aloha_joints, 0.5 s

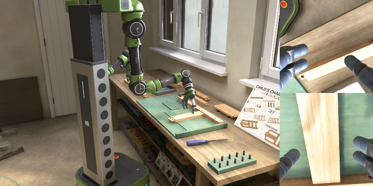R joints 27 -4 107 -40 -97 -100, 370 -445 65, 0 0 -100, 40 92 0, 75, tips 0 -47 146, 12 45 147, -12 45 147. L joints -3 -7 122 -24 -82 -146, 458 244 140, 0 1 -100, 83 56 0, 51, tips 0 34 145, 12 -34 147, -12 -33 146. Torso joints 604. Base. Camera -1061 -1422 774, 66 68 -32, 71 -71 -3
[-0.057, -0.119, 2.128, -0.412, -1.434, -2.552, 0.40, 0.000, 0.034, 0.145, 0.012, -0.034, 0.147, -0.012, -0.033, 0.146, 0.467, -0.070, 1.859, -0.700, -1.698, -1.752, 0.59, 0.000, -0.047, 0.146, 0.012, 0.045, 0.147, -0.012, 0.045, 0.147, 0.604, 0.000, 0.000, 0.000]

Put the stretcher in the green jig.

[-0.057, -0.119, 2.128, -0.412, -1.434, -2.552, 0.41, 0.000, 0.035, 0.145, 0.012, -0.034, 0.147, -0.012, -0.033, 0.146, 0.354, 0.005, 1.842, -0.681, -1.651, -1.903, 0.59, 0.000, -0.046, 0.146, 0.012, 0.045, 0.147, -0.012, 0.045, 0.147, 0.604, 0.000, 0.000, 0.000]
